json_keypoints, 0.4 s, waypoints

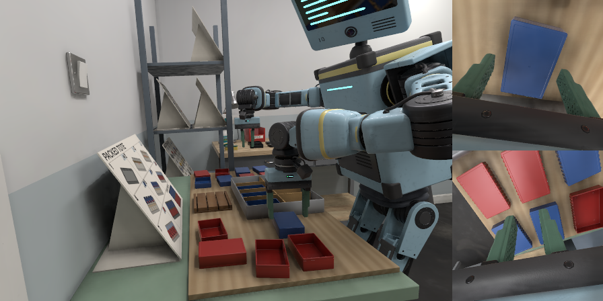R 413 -255 174, 0 0 -100, 99 -14 0, 29. L 399 259 58, 0 0 -100, 100 -6 0, 80. Base. Camera 610 909 344, -8 -98 -16, -99 9 -5
{"right": {"points": [413.0, -254.9, 294.0, 388.0, -251.5, 174.1, 437.0, -258.3, 173.9]}, "left": {"points": [398.8, 259.3, 178.5, 448.6, 255.8, 58.4, 348.9, 262.3, 58.5]}, "base": [0.0, 0.0, 0.000]}

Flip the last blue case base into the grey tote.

{"right": {"points": [413.4, -254.9, 293.6, 388.5, -251.6, 173.7, 437.4, -258.3, 173.5]}, "left": {"points": [399.4, 258.4, 155.3, 449.3, 255.0, 35.4, 349.6, 261.7, 35.3]}, "base": [0.0, -0.1, 0.000]}
